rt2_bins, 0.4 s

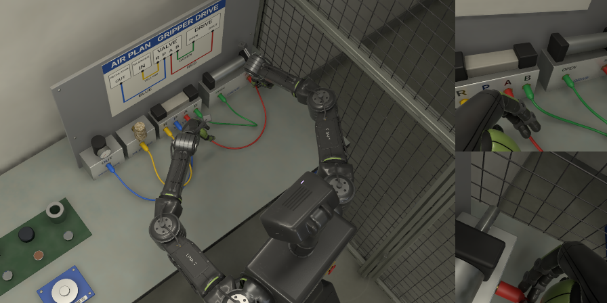R 558 -565 58, 22 14 -97, -31 -93 -20, 3, tips 14 35 124, 24 56 126, 6 52 125, -10 40 63, -21 39 57. L 530 -246 124, -34 -56 -76, -93 30 20, 30, tips 15 -24 124, 24 -69 126, 6 -70 125, -10 -40 66, -21 -39 59. Base. Camera -81 567 1856, 26 -41 -88, -77 -63 6

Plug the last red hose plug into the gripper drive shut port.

0 132 128 129 128 128 128 255 128 133 126 127 125 126 128 125 127 128 128 126 128 128 126 128 128 128 128 128 128 173 128 128 128 128 128 128 128 128 128 128 128 128 128 128 128 128 128 128
